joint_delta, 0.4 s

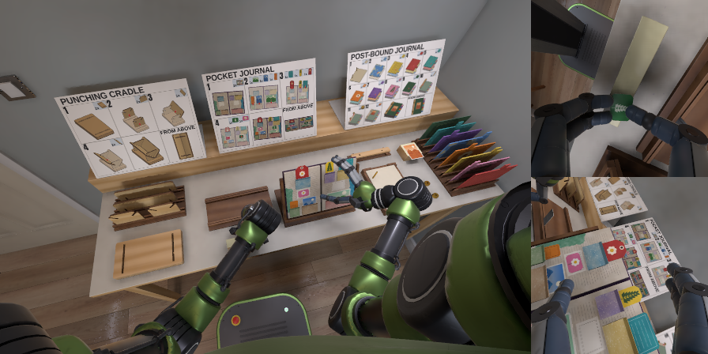R joints 44 -6 113 48 -114 -52, 462 -296 1035, 75 63 -19, 41 -24 88, 126, tips 0 -74 146, 12 73 147, -12 73 147. L joints -46 0 99 -31 -89 -117, 377 -25 866, -15 2 -99, 93 35 -14, 15, tips 0 16 129, 12 -16 131, -12 -16 130. Torso joints 712. Base. Camera 100 -14 1704, 52 -9 -85, -18 -98 0

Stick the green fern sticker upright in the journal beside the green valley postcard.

R500500500500500500499t500500500i500500500m500500500 L501500507500494496498t500499500i500501500m500500500 B500500500
